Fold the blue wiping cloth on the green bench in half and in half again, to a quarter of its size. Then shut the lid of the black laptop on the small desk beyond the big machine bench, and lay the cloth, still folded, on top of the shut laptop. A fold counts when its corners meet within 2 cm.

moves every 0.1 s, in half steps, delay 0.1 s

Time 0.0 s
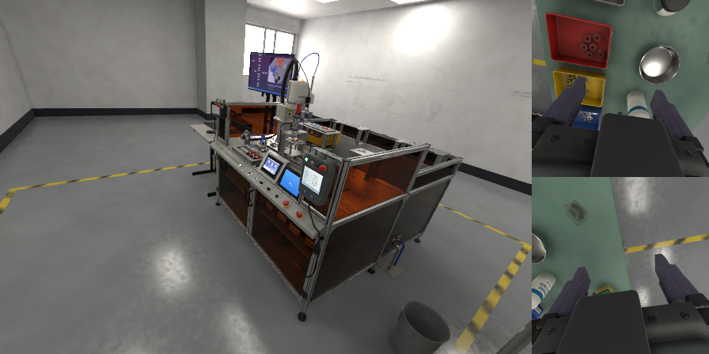C527 R751615247500600500416500446094e717566330 L836617296500600500416500446094e820564385

hold
B504497500
B515489500
B527480500
B536473501
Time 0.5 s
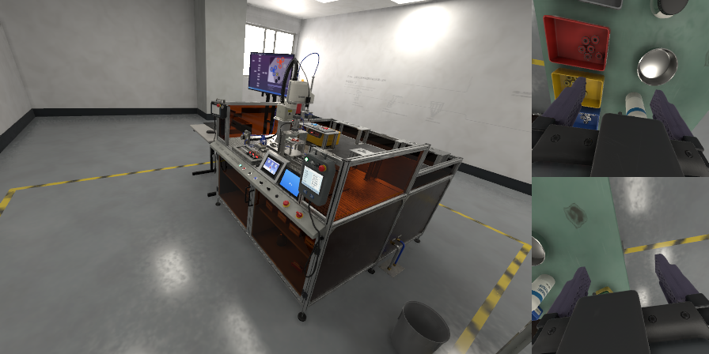C527 R751615240500600500416500446094e716566323 L835617289500600500416500446094e819564378

B538472501
B533476501
B522484500
B509493500
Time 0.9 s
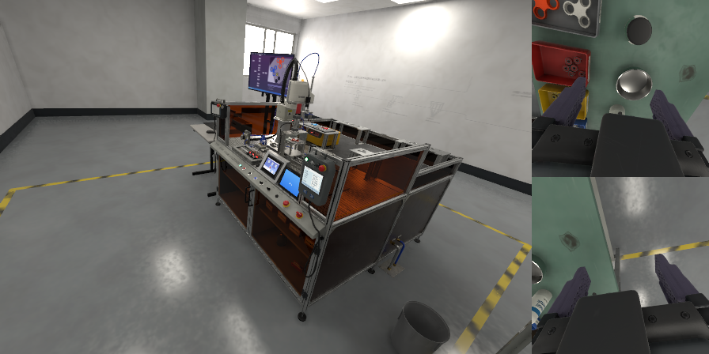C527 R750615221500600500416500446094e716566305 L835617271500600500416500445094e818564360

hold
hold
hold
hold
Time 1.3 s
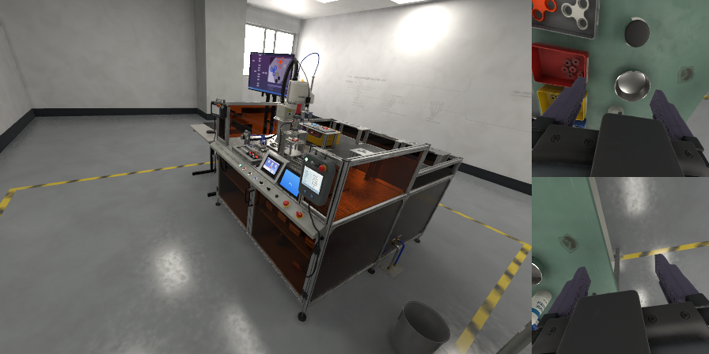C527 R750615221500600500416500446094e716566305 L834617271500600500416500445094e818564360

hold
R506498498500500500485 L503498495500500500485
R536486490496506498500 L518482471495506497500
R570472479492512497470 L535466446488512495470
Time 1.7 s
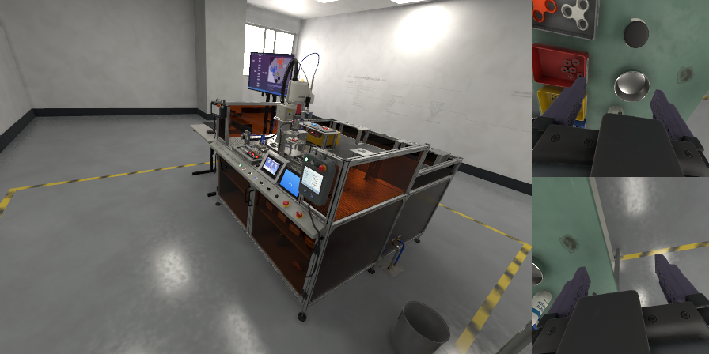C527 R753614221500600499415500447094e716566304 L836616269501600499415500447094e819563359

R584466475490514495500 L545460432483512493500
R585466476489512494460 L543464431483512493464
R586468481489512494466 L542466432486514493500
R589468481489514496466 L543466434486514493479
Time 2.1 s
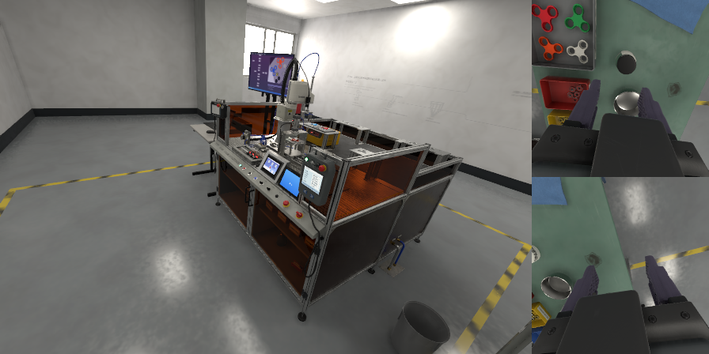C527 R775606215504599489410499457047e721564296 L846607252505599486410499457042e824560349

R589468481489514496500 L546466434483512493500
R588468482490512495500 L544468435483512493500
R589470481492510494500 L544468435488510495500
R589472478493508495500 L545468432490510495500
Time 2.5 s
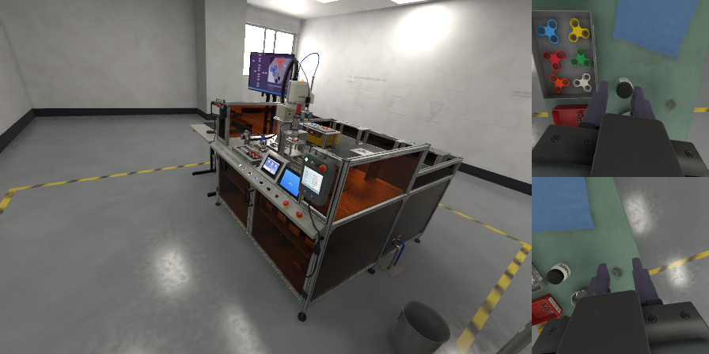C527 R792600211505598483406499465035e728560287 L855601240508597476407499464035e828554340

R584476480493508495500 L543470436490508495500
R576478484493508495500 L539474445490508495500
R569482488495506497500 L533476450492508497500
R562484486496506498500 L530478455493506498500
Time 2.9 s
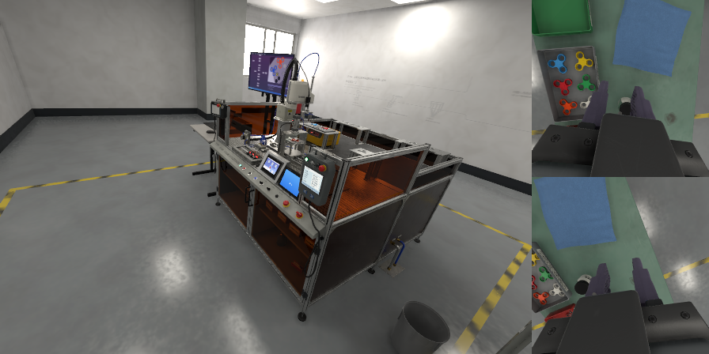C527 R811595207507597478404500471035e739554280 L865594225509595469404499471035e834546330

R536490490 L517486474
L505496493497500500500
R497502503499500498500
R498500501
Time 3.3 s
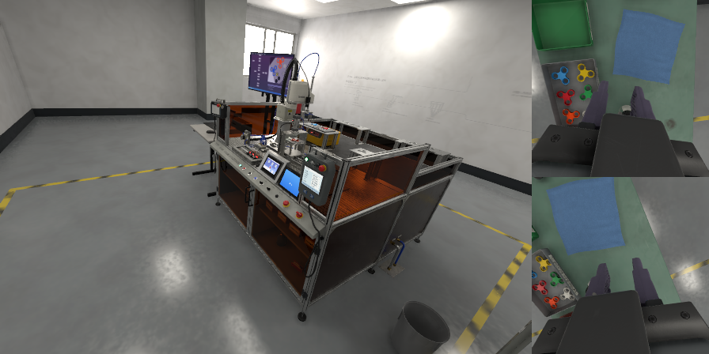C527 R813594206507597477404500472035e742551278 L866593223509594467404499472035e835543328

hold
hold
R500500500
R500502500 L500502500
R500510500e502508499 L500508500e503508500
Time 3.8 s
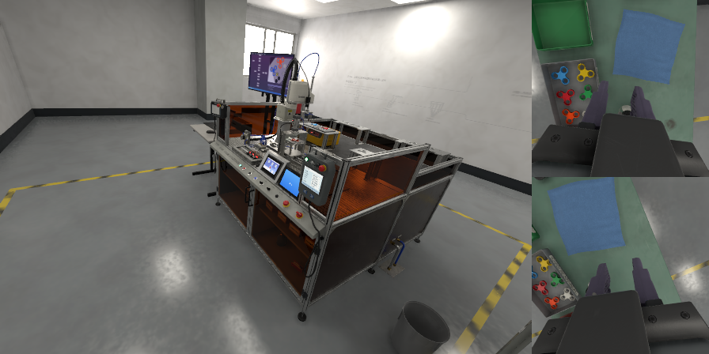C527 R813594206507597476404500472035e742551278 L866593223509594467404499471035e835544328

R500520500e502520499 L500520500e503520500
R501530502e502530499 L500530500e500532500
R500536500e499538498 L500536500e499538498
R500546500e500542500 L500544500e500540500
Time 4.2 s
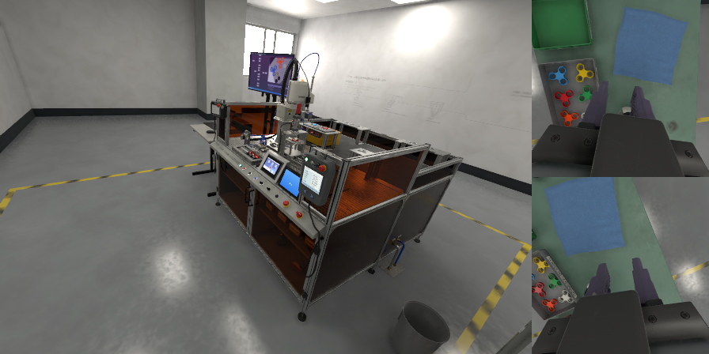C527 R814600206507597476404500472035e742558278 L866599223509594467404499471035e835550328

R500550500e501542502 L500552500e500540500
R501548502e500540500 L500550500e500540500
R500542500e500540500 L499542498e500540500
R499540498e500540500 L500540500e500540500
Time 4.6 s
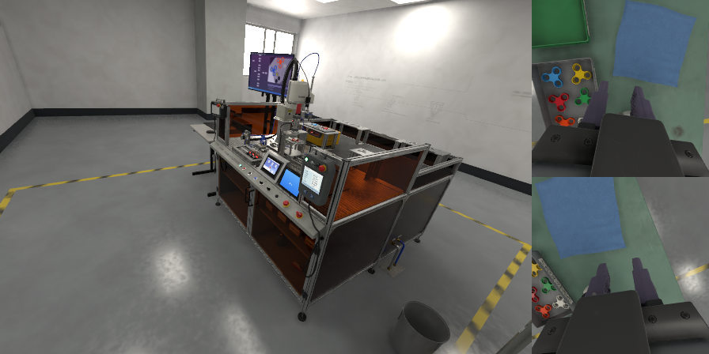C527 R813611206507597476404500472035e742567278 L866610223509594467404499471035e835559328

R500538500e500540500 L500538500e500540500
R500540500e500540500 L500540500e500540500
R500538500e499540498 L500538500e500540500
R500540500e500540500 L500540500e500540500
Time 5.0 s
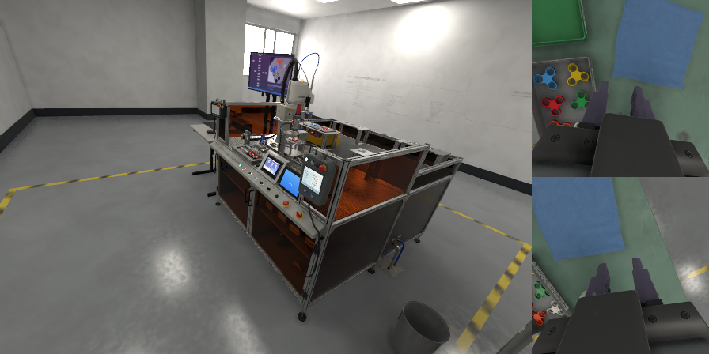C527 R814619206507597476404500472035e742575278 L866619223509594467404499472035e835567328

R500538500e500540500 L500538500e500540500
R500540500e500540500 L500540500e500542500
R500538500e500540500 L500538500e500542500
R500540500e500540500 L498540501e500542500
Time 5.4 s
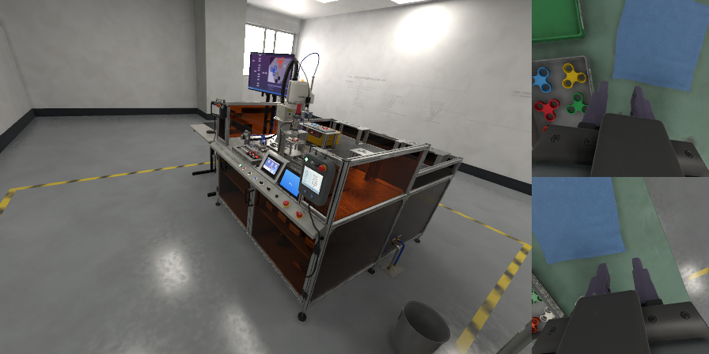C527 R813628206507597476404500472035e742584278 L866627223509594467404499471035e835576328

R500540500e500540500 L500540500e500540500
R500540500e500540500 L500540500e500540500
R500542500e500540500 L500540500e500540500
R500538500e500540500 L500540500e500540500
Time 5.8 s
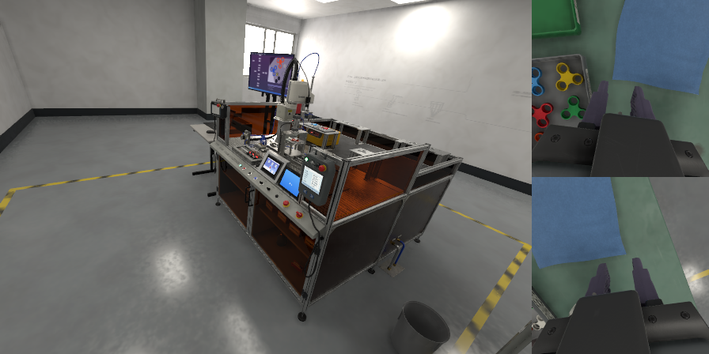C527 R814637206507597476404500472035e742593278 L866636223509594467404499471035e835585328

R500538500e500540500 L500540500e500540500
R500538500e500540500 L500538500e500540500
R500540500e500540500 L500538500e500540500
R500536500e499540498 L500536500e500540500
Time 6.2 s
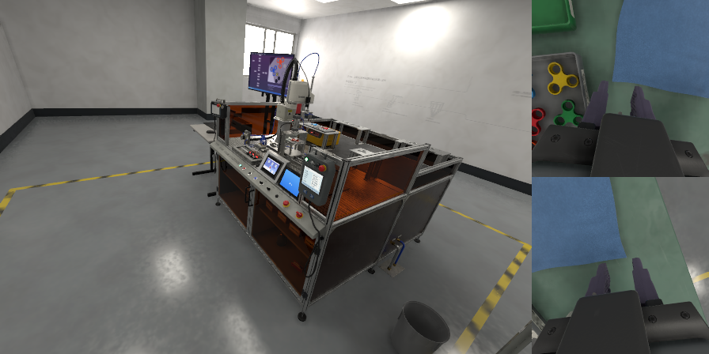C527 R814646206507597476404500472035e742602278 L866645223509594467404499471035e835594328

R500526500e500538497 L500526500e500538500
R500514500e500524497 L500514500e500526500
Le500508500
hold
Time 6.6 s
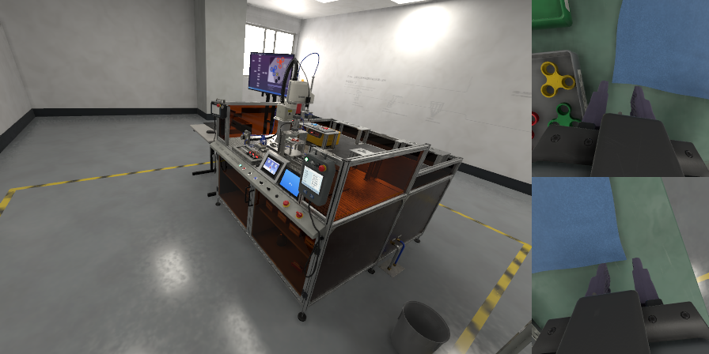C527 R814649206507597476404500472035e742608278 L866648223509594467404499472035e835600328

hold
hold
R500502500 L500502500
R502506499 L500506497
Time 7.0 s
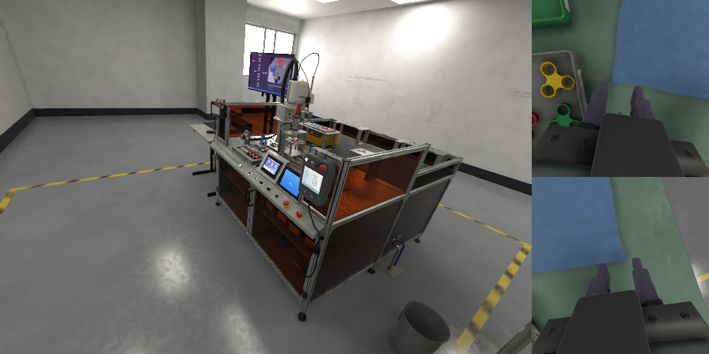C527 R813650206507597476404500472035e742607278 L866649223509594467404499471035e835599328

R503526495 L502526487502502499500
R505546493500502500500 L504544480
R505554493 L504552480499502498500
R506554495500502500500 L503552485499502498500
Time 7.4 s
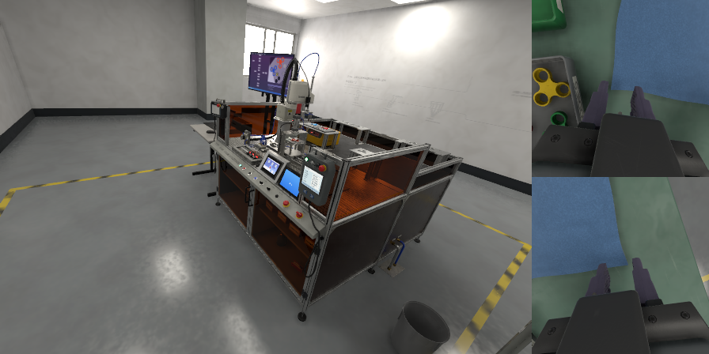C527 R814658205507597477404500473035e743607278 L867657220509594467404500473035e837595324

R505550496 L502548490500502500500
R502540496 L502540496
R500530497 L500532497
R499524498500500500492 L499524498499500498492
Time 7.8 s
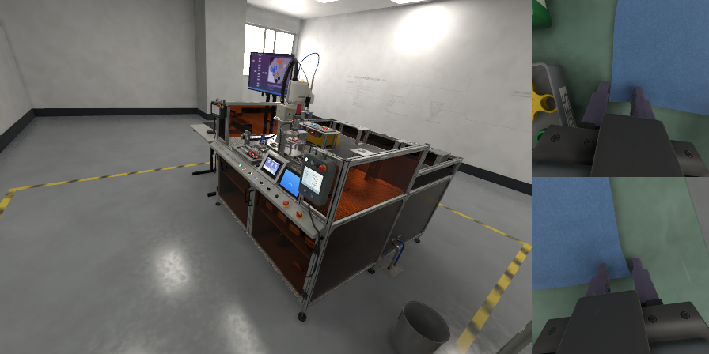C527 R815667204506597477404500474035e745606278 L867666218509594467404500474035e838590320

R503512500 L496512498
R504506502500500500485 L493504498500500500490
R505508503 L490504501
R504508505500502503490 L487504501
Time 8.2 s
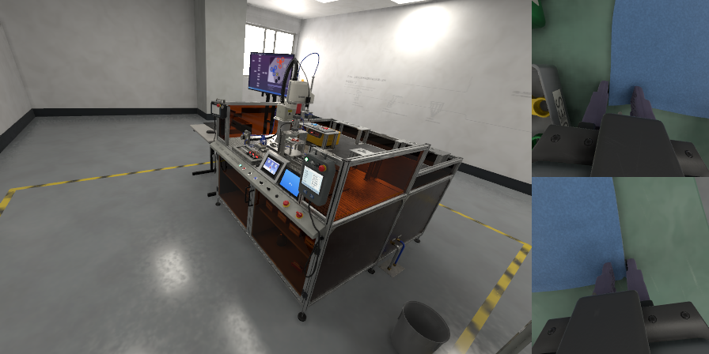C527 R817668204507597476404501473019e746605278 L866667218509594467404500474026e837590319

R505508506 L487504501500500500490
R505508506501500502494 L490504501500500500490
R505508506500500500495 L493504501502500499492
R505508506 L493506501
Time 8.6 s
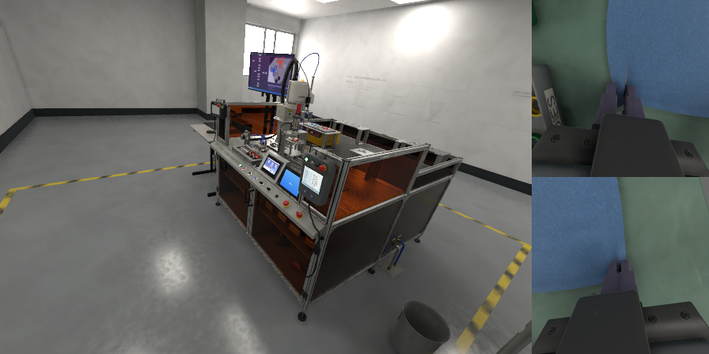C527 R818668204506597476403500474004e748604278 L864667217510594467404500474009e836590319

L494506502501500502497
hold
R498508504501498502496
hold
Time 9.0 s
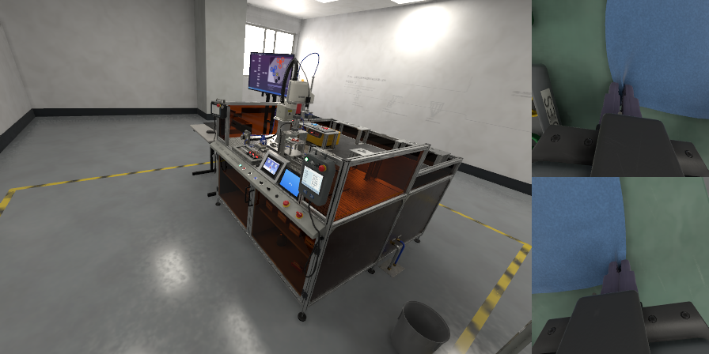C527 R819668204506597476403500474005e748604278 L863667217509594467404500474008e836590319

hold
hold
hold
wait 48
R502474493496498498500 L502466499500496500500
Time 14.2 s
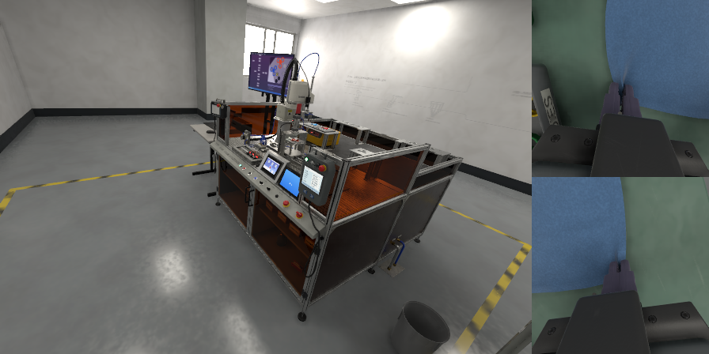C527 R819668204506597476404500474003e748604277 L863667217509594467404500474008e836590319

R507440481490494498500 L503428492500492500500
R507420475489492496500 L502410490499492498500
R502414477488492495500 L499406496495490497500
R491418492485488495500 L488414510490488495500
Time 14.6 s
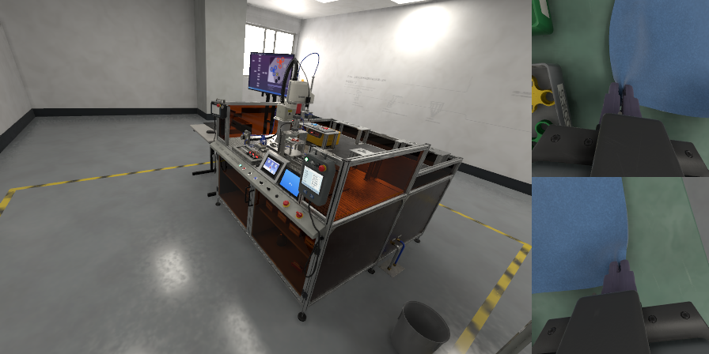C527 R820652200511594469405500469003e745605276 L864649215512593465405501467008e835594322

R481424506481486493500 L475424527486486493500
R473428515481486493500 L465430539483486493500
R470430521481486493500 L459434544483488493500
R467432526482488492500 L456440544485488495500
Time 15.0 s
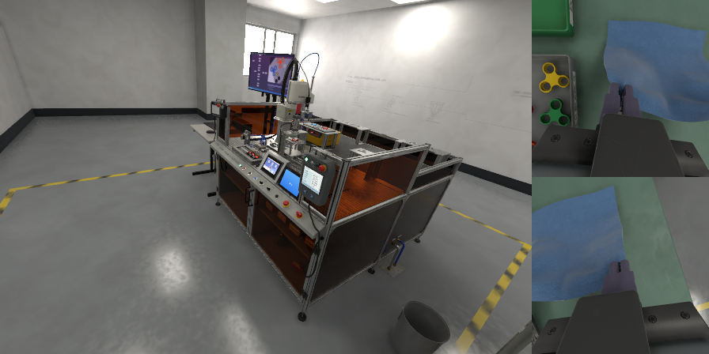C527 R816637202518589458408500460003e733610277 L858634222520588458409501459008e833605334

R462436533483488493500 L453446543486488493500
R458438534488488495500 L450448546489490494500
R459438533490488495500 L453446549490490495500
R467438529490490495500 L461444544492490497500
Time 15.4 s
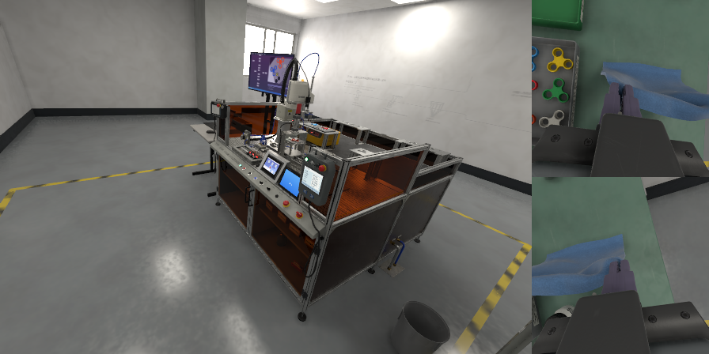C527 R807623209527583451412500452003e722615281 L848622232528583451413500451008e839609343

R474438525493492495500 L470444536493492495500
R482440519495494497500 L478444527495494497500
R492452512496494498500 L487452519496494498500
R508500488 L503496495
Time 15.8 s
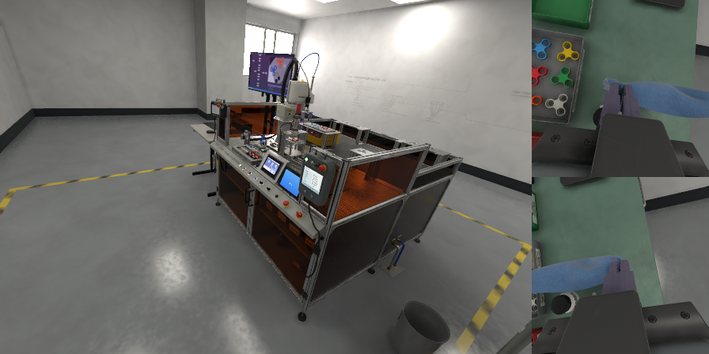C527 R802609214532579448415500447003e720615282 L842610239533579448416500446008e846607344

R524550463503500500500 L521546469503500500500
R532570451505500503500 L532566454505500503500
R535566446508500506500 L535562446508500506500
R537560439511500506500 L538560443511500506500
